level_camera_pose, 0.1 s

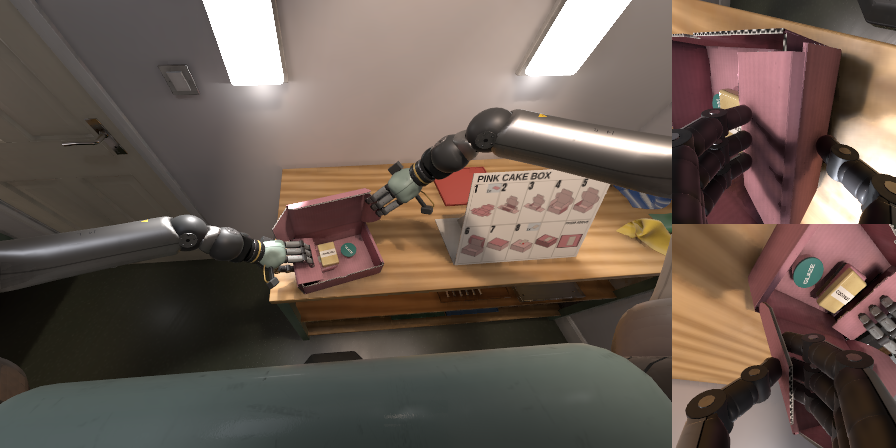R 115 488 424, -54 83 13, -53 -22 -82, 0, tips 0 -10 144, 23 6 146, 0 6 146, -23 6 146. L -108 620 302, 62 77 17, -74 64 -19, 53, tips 0 36 145, 23 -35 146, 0 -35 146, -23 -35 146. Base. Head -4 54. Camera 1501, 0 81 59, 100 0 0
R529622356446583513447478418000t500500500i500500500m500500500r500500500 L473655325562577517426564481053t500500500i500500500m500500500r500500500 B500500500 E500500

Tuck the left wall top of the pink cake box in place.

R529622356446583512447478418000t500516492i500493497m500492497r500490495 L473655325561577517425563481052t500499500
